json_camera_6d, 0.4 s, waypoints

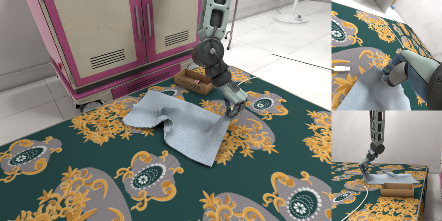R 226 5 665, 5 78 62, 81 33 -48, 0, tips 13 26 104, 17 40 105, 2 38 105, -11 38 103, -23 40 92. Camera 507, -3 -77 -64
{"arm": {"position": [0.226, 0.005, 0.665], "rotation": [0.578, -0.532, 0.619, 0.815, 0.326, -0.480], "gripper": 0.000, "thumb": [0.013, 0.026, 0.104], "index": [0.017, 0.040, 0.105], "middle": [0.002, 0.038, 0.105], "ring": [-0.011, 0.038, 0.103], "little": [-0.023, 0.040, 0.092]}}

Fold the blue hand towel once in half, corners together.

{"arm": {"position": [0.165, -0.042, 0.678], "rotation": [0.592, -0.528, 0.609, 0.805, 0.354, -0.476], "gripper": 0.001, "thumb": [0.015, 0.045, 0.097], "index": [0.016, 0.027, 0.099], "middle": [0.004, 0.032, 0.102], "ring": [-0.011, 0.038, 0.102], "little": [-0.023, 0.040, 0.092]}}
